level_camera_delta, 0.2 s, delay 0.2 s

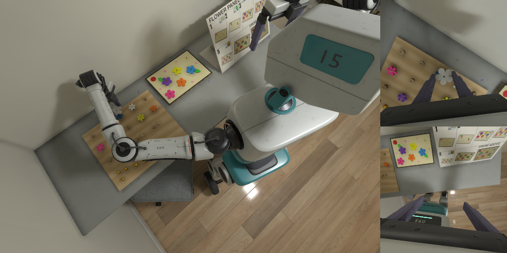R 277 557 545, 0 100 0, 90 0 43, 128. L -385 868 417, -1 100 0, 17 0 99, 53. Base. Camera 930, -2 94 35, 100 2 0

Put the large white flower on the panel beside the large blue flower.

R500500500 L573500574500509499490
